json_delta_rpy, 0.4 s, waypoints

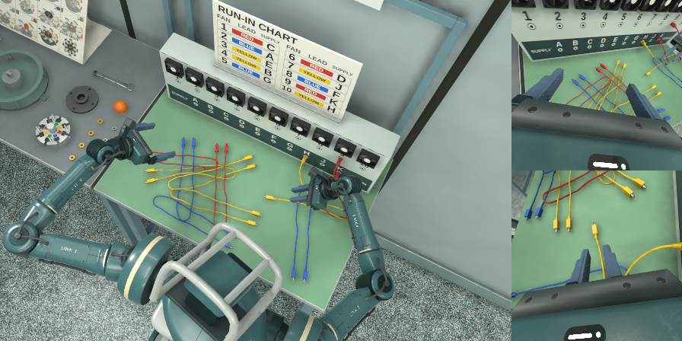R 512 -17 67, -21 68 -71, 96 29 -1, 24. L 416 413 210, 75 -39 -53, -46 -89 0, 110. Base. Camera -140 -139 1593, 40 16 -90, 46 -88 4

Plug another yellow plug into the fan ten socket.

{"right": {"position": {"x": -21.0, "y": 61.0, "z": -41.0}, "rotation": {"roll": -0.2, "pitch": -0.5, "yaw": -1.3}}, "left": {"position": {"x": 0.0, "y": -0.1, "z": 0.2}}}
